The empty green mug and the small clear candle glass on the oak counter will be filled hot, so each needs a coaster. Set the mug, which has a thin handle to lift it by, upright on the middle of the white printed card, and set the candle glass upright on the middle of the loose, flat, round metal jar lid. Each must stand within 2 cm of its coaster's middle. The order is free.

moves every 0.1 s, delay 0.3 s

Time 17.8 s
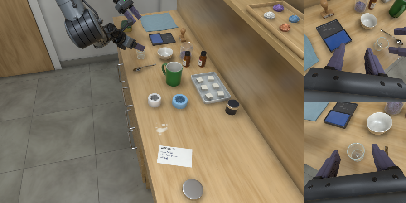C547 R476675515556565552568500427076e443592412 L474659556566566464452500412048e392573636

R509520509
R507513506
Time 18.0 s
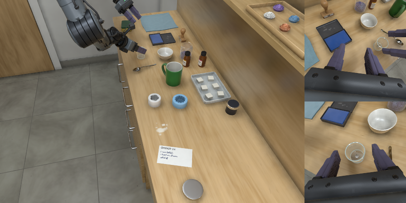C547 R479683518556565552568500427076e442595419 L474659556566566464452500412048e392573636

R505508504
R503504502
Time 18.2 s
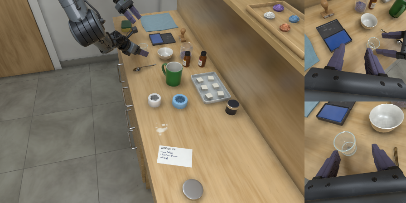C547 R481688521556565552568500427076e442597423 L473659556566566464452500412048e392573636

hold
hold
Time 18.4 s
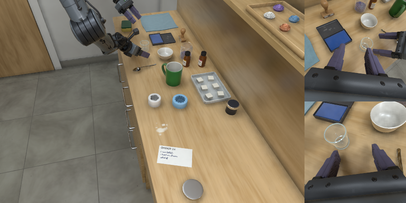C547 R482689521556565552568500427076e442598424 L474659556566566464452500412048e392573636

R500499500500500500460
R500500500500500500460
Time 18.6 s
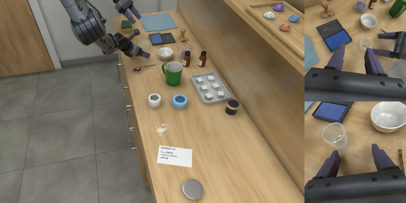C547 R482690522556565552568500427076e442598425 L474659556566566464452500412048e392573636

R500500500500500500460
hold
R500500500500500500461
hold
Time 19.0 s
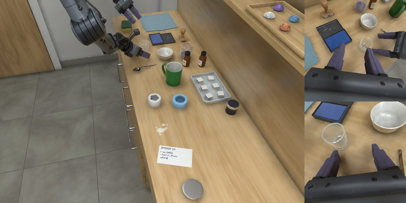C547 R482690522556565552568500427073e442598425 L474659556566566464452500412048e392573636

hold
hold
